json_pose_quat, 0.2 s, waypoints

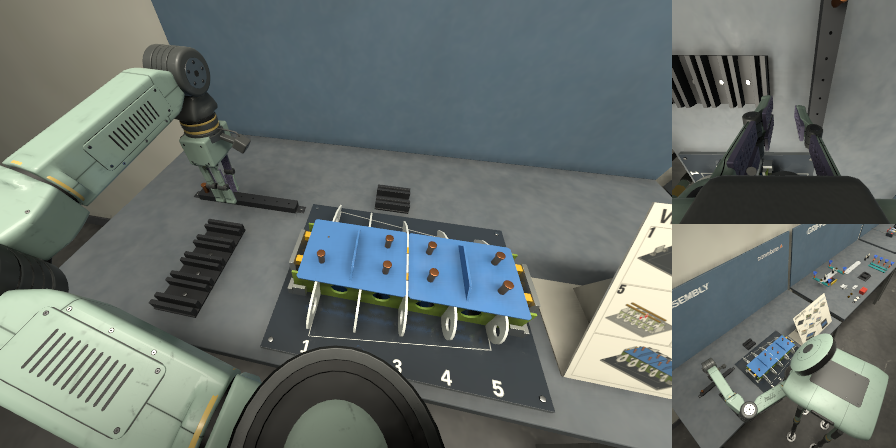R 681 246 94, -1 -1 -100, 98 -20 -1, 28. Base. Head 0 49. Camera 234 0 482, 66 0 -75, 0 -100 0
{"arm": {"position": [0.681, 0.246, 0.094], "rotation": [0.002, 0.775, 0.632, -0.006], "gripper": 0.028}, "base": [0.000, 0.000, 0.000], "head": [-0.002, 0.849]}

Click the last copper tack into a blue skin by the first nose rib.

{"arm": {"position": [0.716, 0.288, 0.086], "rotation": [0.001, 0.775, 0.632, 0.000]}}
